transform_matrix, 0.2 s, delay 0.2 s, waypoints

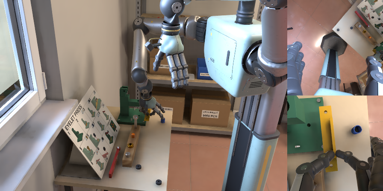R 310 -363 90, -22 -32 -92, -91 42 7, 0, tips 0 -10 144, 23 79 145, 0 7 146, -23 79 145. L 402 112 543, 1 0 -100, 24 -97 0, 126, tips 0 76 145, 23 -74 147, 0 -74 147, -23 -74 147. Base. Camera 746 970 944, -26 -85 -47, -96 28 1
right matrix: -0.366 -0.905 -0.216 0.310 -0.850 0.419 -0.319 -0.363 0.379 0.067 -0.923 0.090; gripper: 0.000; thumb: 0.000 -0.010 0.144; index: 0.023 0.079 0.145; middle: 0.000 0.007 0.146; ring: -0.023 0.079 0.145
left matrix: 0.970 0.241 0.006 0.402 0.241 -0.970 -0.003 0.112 0.005 0.004 -1.000 0.543; gripper: 0.126; thumb: 0.000 0.076 0.145; index: 0.023 -0.074 0.147; middle: 0.000 -0.074 0.147; ring: -0.023 -0.074 0.147
base: 0.000 0.000 0.000

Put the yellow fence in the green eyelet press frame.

right matrix: -0.345 -0.923 -0.169 0.332 -0.874 0.382 -0.301 -0.427 0.343 0.044 -0.938 0.078; thumb: 0.000 0.013 0.131; index: 0.023 0.078 0.145; middle: 0.000 -0.027 0.122; ring: -0.023 0.078 0.145
left matrix: 0.972 0.235 0.008 0.402 0.235 -0.972 -0.001 0.111 0.007 0.003 -1.000 0.543
